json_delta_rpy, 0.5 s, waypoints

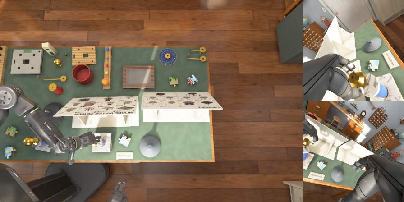R 400 -326 1197, 0 0 -100, 93 36 0, 72, tips 13 -4 105, 20 81 106, 6 82 105, -8 34 55, -18 33 50. L 439 -59 1008, 0 0 -100, -91 41 0, 31, tips 12 -16 105, 20 -61 106, 5 -60 105, -9 -36 47, -18 -35 43. Base. Camera 651 -281 2115, 14 14 -98, 70 -71 0

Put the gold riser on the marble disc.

{"right": {"position": {"x": -0.1, "y": 0.3, "z": 0.1}, "thumb": {"thumb_x": -0.1, "thumb_y": 0.0, "thumb_z": 0.0}, "index": {"index_x": 0.0, "index_y": -0.1, "index_z": 0.0}, "middle": {"middle_x": 0.0, "middle_y": -0.7, "middle_z": 0.0}, "ring": {"ring_x": 0.0, "ring_y": 0.0, "ring_z": 0.1}, "little": {"little_x": 0.2, "little_y": 0.0, "little_z": 0.1}}, "left": {"position": {"x": 0.2, "y": 0.0, "z": -10.0}, "grip": 0.20, "thumb": {"thumb_x": 2.3, "thumb_y": -14.6, "thumb_z": -3.0}, "index": {"index_x": -1.3, "index_y": 8.9, "index_z": -1.9}, "middle": {"middle_x": 0.1, "middle_y": 5.8, "middle_z": -1.6}, "ring": {"ring_x": -0.2, "ring_y": -0.3, "ring_z": -0.1}, "little": {"little_x": 0.4, "little_y": 0.4, "little_z": 0.3}}}
